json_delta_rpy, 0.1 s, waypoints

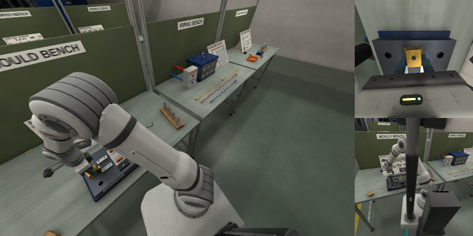R 395 393 90, 0 0 -100, 92 39 0, 40. Base. Head -29 47. Camera -6 112 714, 60 -33 -73, -48 -88 0

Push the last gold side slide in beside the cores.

{"arm": {"position": {"x": 1.8, "y": -1.0, "z": -2.0}, "rotation": {"roll": -0.2, "pitch": 0.0, "yaw": -0.3}, "grip": 0.00}, "base": {"forward": 0.0, "left": 0.0, "turn_left": -0.1}, "head": {"pan": 0.1, "tilt": 0.1}}
